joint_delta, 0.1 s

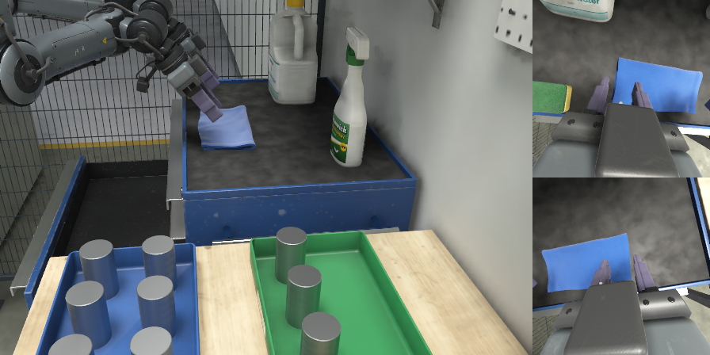R joints 1 0 -65 96 75 -56 -10, 381 23 1050, 60 -2 -80, -3 -100 0, 43. L joints -28 12 -9 120 3 -54 11, 388 231 1051, 60 -2 -80, -4 -100 0, 43. Torso joints 710. Camera 337 -972 1430, 14 87 -48, 99 -15 2

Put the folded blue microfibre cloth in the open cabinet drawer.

R538507475500542433489500 L517494508503474448513500
